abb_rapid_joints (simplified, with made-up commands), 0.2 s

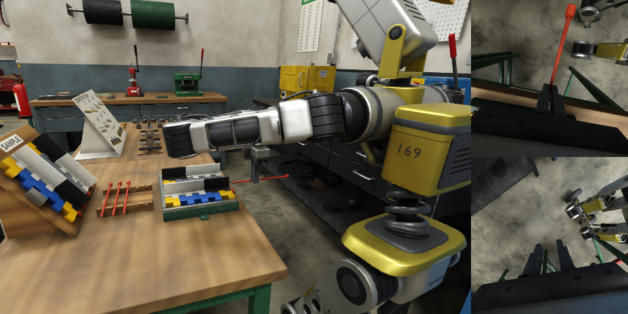R joints 86 64 -72 138 -81 101 9, 291 -215 153, 0 0 -100, -91 41 0, 28. L joints 68 59 -76 131 78 -93 -28, 326 204 51, 0 0 -100, -99 13 0, 5. Torso joints 405. Base. Camera -355 612 412, 85 -41 -34, -43 -90 2
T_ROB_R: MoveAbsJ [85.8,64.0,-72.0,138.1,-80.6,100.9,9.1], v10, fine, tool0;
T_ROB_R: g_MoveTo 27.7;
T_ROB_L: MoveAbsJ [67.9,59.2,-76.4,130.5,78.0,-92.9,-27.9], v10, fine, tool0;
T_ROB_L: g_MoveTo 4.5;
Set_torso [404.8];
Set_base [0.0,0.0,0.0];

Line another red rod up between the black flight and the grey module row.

T_ROB_L: MoveAbsJ [67.2,59.1,-76.9,130.2,77.0,-92.3,-28.1], v40, fine, tool0;
T_ROB_L: g_MoveTo 0.0;
Set_base [0.2,0.1,0.0];
